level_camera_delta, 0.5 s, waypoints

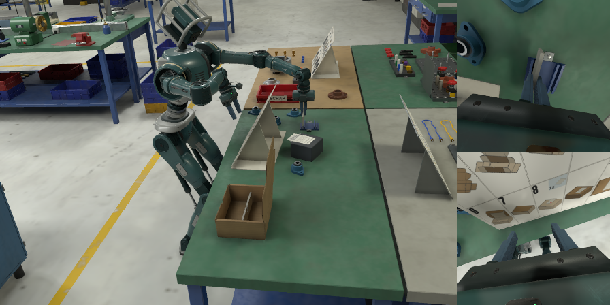R -28 828 2008, 32 94 -10, -33 1 -94, 70. L 325 911 2156, 0 100 0, 98 0 -21, 5. Base. Camera 986, -4 46 89, 100 8 0

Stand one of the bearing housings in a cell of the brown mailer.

R521503554503496502500 L475445548500516500495 B500500500
